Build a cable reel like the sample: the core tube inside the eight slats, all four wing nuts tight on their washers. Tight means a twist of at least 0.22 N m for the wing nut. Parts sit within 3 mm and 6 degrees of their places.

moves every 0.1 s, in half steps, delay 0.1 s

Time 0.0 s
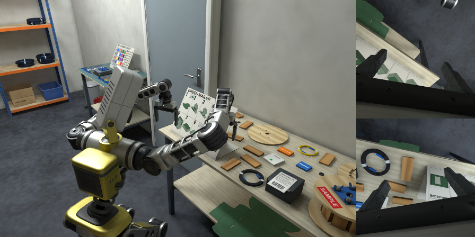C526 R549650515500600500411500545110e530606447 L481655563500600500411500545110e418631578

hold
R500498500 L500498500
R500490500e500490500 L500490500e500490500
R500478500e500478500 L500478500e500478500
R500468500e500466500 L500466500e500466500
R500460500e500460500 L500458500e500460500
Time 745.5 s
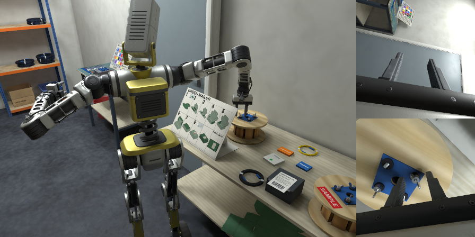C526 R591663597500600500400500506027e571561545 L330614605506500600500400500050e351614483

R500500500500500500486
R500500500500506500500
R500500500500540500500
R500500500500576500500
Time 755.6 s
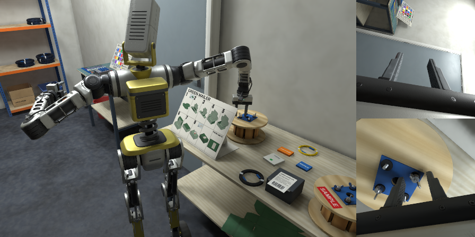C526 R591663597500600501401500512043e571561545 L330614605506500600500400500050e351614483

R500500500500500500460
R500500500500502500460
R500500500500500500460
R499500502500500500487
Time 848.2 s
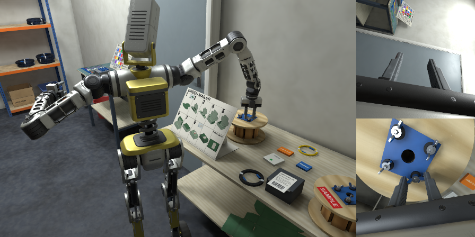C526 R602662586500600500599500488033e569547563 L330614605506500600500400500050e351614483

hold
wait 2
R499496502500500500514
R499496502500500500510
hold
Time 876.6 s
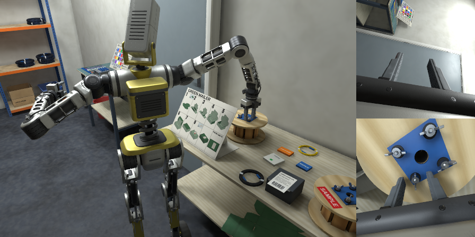C526 R602663587500600500584500555043e570552555 L330614605506500600500400500050e351614483

R500500500500394500500
R500500500500394500500
R500500500500394500500
R500500500500394500500
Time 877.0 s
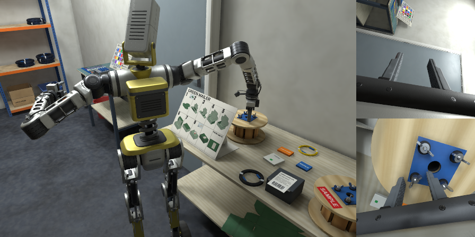C526 R602663587500600500520500598043e570557547 L330614605506500600500400500050e351614483

R500500500500394500500
R499502502500394500500
R500502500500394500500
R500500500498394499500
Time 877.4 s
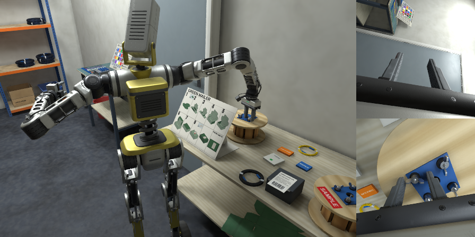C526 R602664587500600500445500583043e570562541 L330614605506500600500400500050e351614483

R500498500498394499500
R500500500500394500500
R500500500500418500500
R500500500500460500500
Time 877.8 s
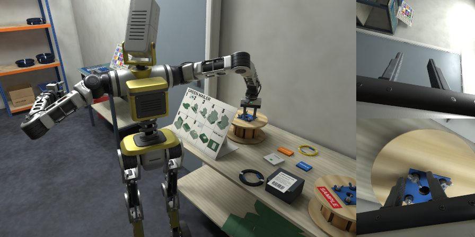C526 R602664587500600500402500521043e570566538 L330614605506500600500400500050e351614483

hold
hold
R500500500500500500460
R500500500500500500460
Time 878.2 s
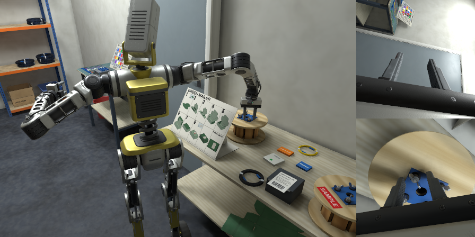C526 R602663587500600500401500512043e570566537 L330614605506500600500400500050e351614483

R500500500500500500460
R498500499500500500487
R498500499500508500500
R498500499500544500500
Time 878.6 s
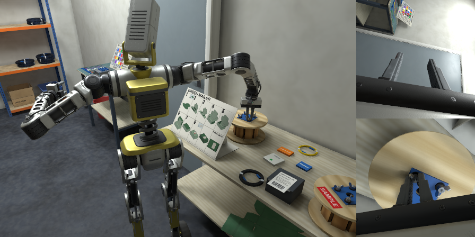C526 R602663587500600500401500512013e570566537 L330614605506500600500400500050e351614483

R498500499499584502500
R498500499499602502500
R498500499500606500500
R498500499500606500500
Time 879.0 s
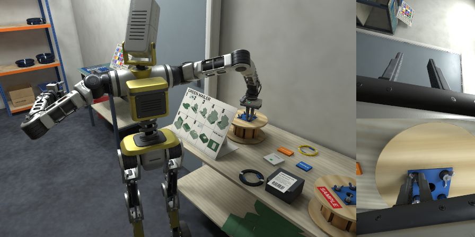C526 R602664587500600500425500566013e570564540 L330614605506500600500400500050e351614483

R498500499500608500500
R498500499499608502500e500484519
R497500501499606502500
R497500501500606500500
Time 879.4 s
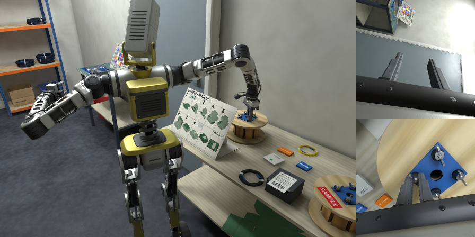C526 R602664586500600500494500600013e570560544 L330614605506500600500400500050e351614483

R497500501500606500500
R497500501500606500500
R497500501500606500500
R499500502500606500500
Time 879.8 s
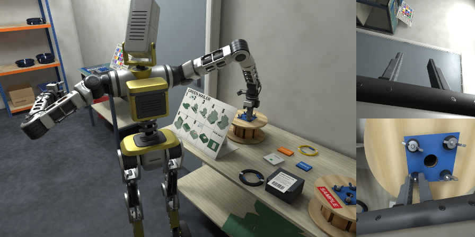C526 R602664586500600500566500575013e570555550 L330614605506500600500400500050e351614483

R499502502500606500500
R499502502500606500500
R499502502500598500500
R499502502500562500500
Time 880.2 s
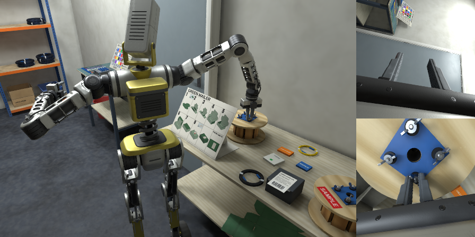C526 R602664586500600500600500507013e570551558 L330614605506500600500400500050e351614483

R501502503500524500500
hold
hold
R501500503500498500530
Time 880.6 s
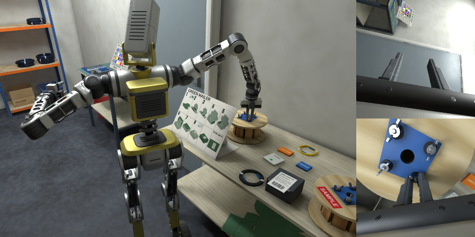C526 R602664586500600500599500487013e569549561 L330614605506500600500400500050e351614483

hold
hold
hold
R501500498501492498500
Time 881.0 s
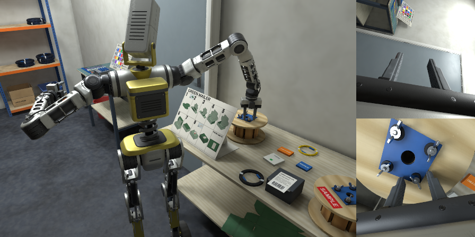C526 R602664587500600500599500488043e569550561 L330614605506500600500400500050e351614483

R500500500500456500500
R500500500500416500500
R501500498500398500500
R499500497500396500500
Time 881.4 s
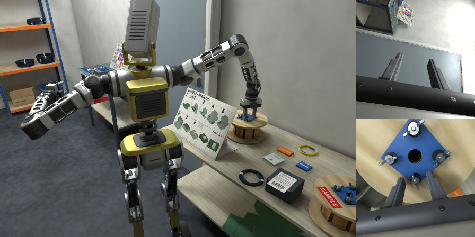C526 R602664587500600500596500529043e570551557 L330614605506500600500400500050e351614483

R500500500500394500500
R500500500500394500500
R500500500500394500500
R500500500500394500500
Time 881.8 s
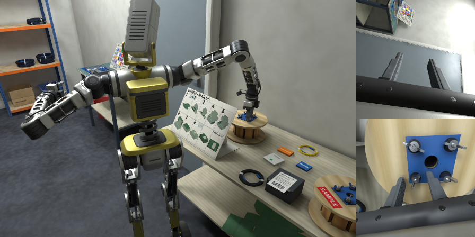C526 R602664586500600500548500588043e570555549 L330614605506500600500400500050e351614483

R499500502500394500500
R500500500500394500500
R500500500500394500500
R500500500500394500500
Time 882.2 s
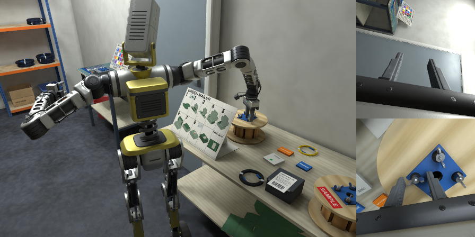C526 R602664586500600500471500596043e570560543 L330614605506500600500400500050e351614483

R500500500498394499500
R500500500498394499500
R500500500500394500500
R500500500500402500500
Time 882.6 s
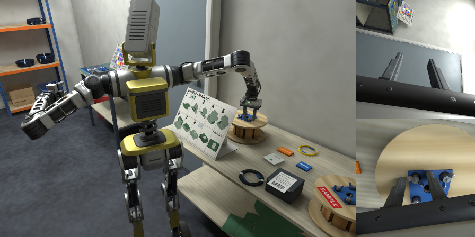C526 R602664586500600500412500547043e570565539 L330614605506500600500400500050e351614483

R502500501500438500500
R500498500
hold
R500500500
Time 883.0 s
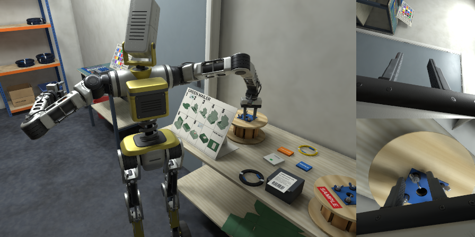C526 R602663586500600500401500512043e570567537 L330614605506500600500400500050e351614483

R500500500500500500500
R500500500500500500460
R500500500500500500460
R500500500500500500461
hold
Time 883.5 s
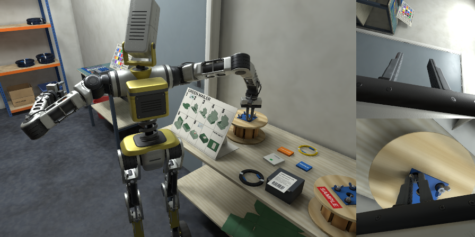C526 R602663586500600500401500512013e570567537 L330614605506500600500400500050e351614483

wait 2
R500500500500518500500e503486514
R500500500500548500500e503472525
R500502500500570500500
R500502500500578500500
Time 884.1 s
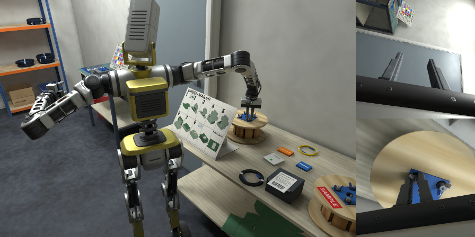C526 R602663586500600500404500528013e570564539 L330614605506500600500400500050e351614483

R500502500500578500500
R500502500500578500500
R500502500499562502500
R500502500499530502500
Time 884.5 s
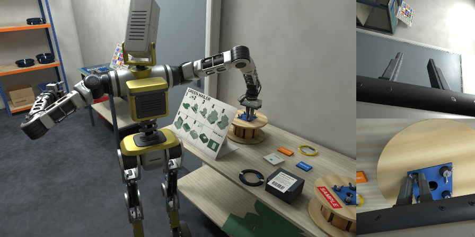C526 R602663586500600500434500576013e570560543 L330614605506500600500400500050e351614483

R500502500500508500500
hold
hold
R502502501500542500500
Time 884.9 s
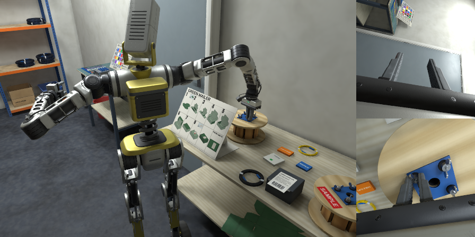C526 R602663586500600500446500584013e570559544 L330614605506500600500400500050e351614483

R502502501500578500500
R502502501500560500500
hold
R502502501500504500500
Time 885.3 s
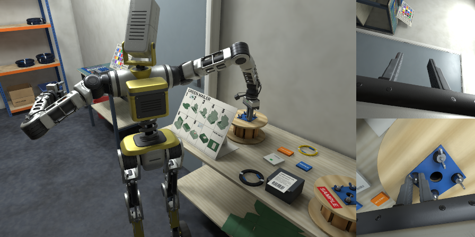C526 R602664586500600500479500598013e570557547 L330614605506500600500400500050e351614483

hold
R502502501500508500500
R502502501500542500500
R502502501500574500500
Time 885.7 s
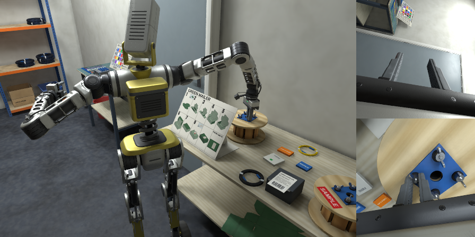C526 R602664586500600500483500598013e570557547 L330614605506500600500400500050e351614483

R502502501500558500500
R501502503500524500500
hold
hold
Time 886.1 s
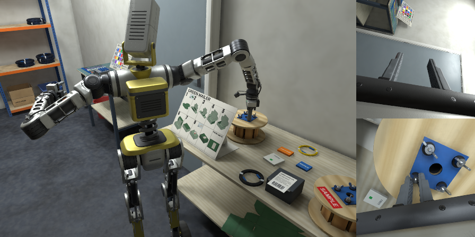C526 R602664586500600500518500598014e570555550 L330614605506500600500400500050e351614483

R502502501500534500500
R502502501500562500500
R502502501500548500500
R502502501501520498500
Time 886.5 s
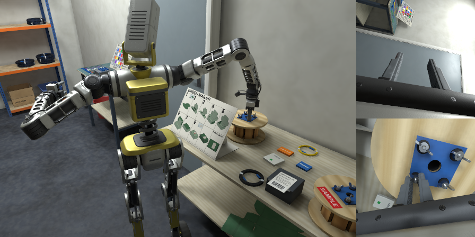C526 R602664586499600500539500592014e570554552 L330614605506500600500400500050e351614483

hold
hold
R502502501500502500514
R502502501500502500512
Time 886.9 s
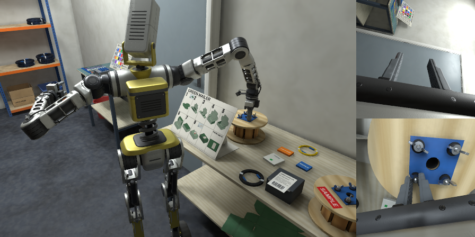C526 R602664586500600500546500589014e570553553 L330614605506500600500400500050e351614483

hold
hold
hold
hold
R500494500
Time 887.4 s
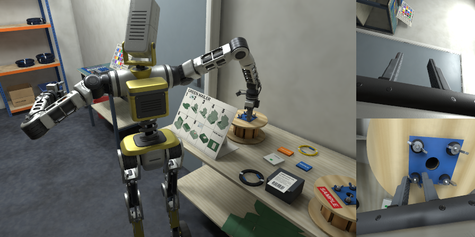C526 R602664587500600500547500588026e570553553 L330614605506500600500400500050e351614483

R500488500
R498480499
R499474502500498500500
R502474504500492500500
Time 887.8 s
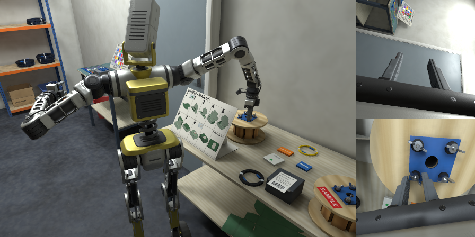C526 R602661586500600500547500588026e569552552 L330614605506500600500400500050e351614483

R504480505500486500500
R509486508500478500500
R512492510500472500500
R513496513500468500500
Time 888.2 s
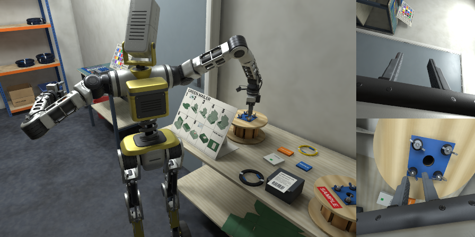C526 R603657588500600500535500593026e568551550 L330614605506500600500400500050e351614483

R515498514500466500500
R515498514500466500500
R513496513500466500500
R512498515500466500500
